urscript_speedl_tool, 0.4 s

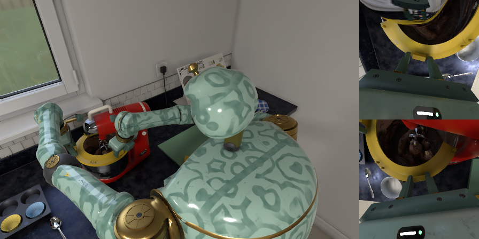R -248 701 691, -33 91 24, 58 -1 82, 31. L -446 702 706, 11 98 16, 42 10 -90, 44. Base. Camera 899, 0 61 79, 100 0 0

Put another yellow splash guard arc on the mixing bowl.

speedl(in_tool([-0.001, 0.001, 0.002, -0.01, -0.02, 0.00]), a=5) # right
rq_move(148) # right
speedl(in_tool([0.001, 0.000, 0.002, 0.00, 0.00, 0.00]), a=5) # left
rq_move(139) # left
set_base([0.000, 0.000, 0.000])
